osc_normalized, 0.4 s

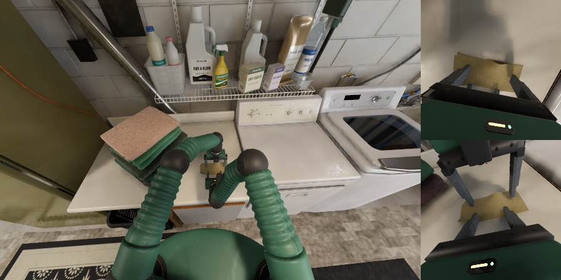R 540 -24 18, 82 5 -57, 6 -100 0, 67. L 596 -30 28, 0 0 -100, 6 -100 0, 108. Base. Head 2 49. Camera 113 -26 837, 65 3 -76, 3 -100 -2

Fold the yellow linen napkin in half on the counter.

[0.001, 0.001, 0.012, 0.000, 0.000, 0.000, -0.23, 0.000, 0.000, 0.000, 0.000, 0.000, 0.000, -0.97, 0.000, 0.000, 0.000, 0.000, 0.000]
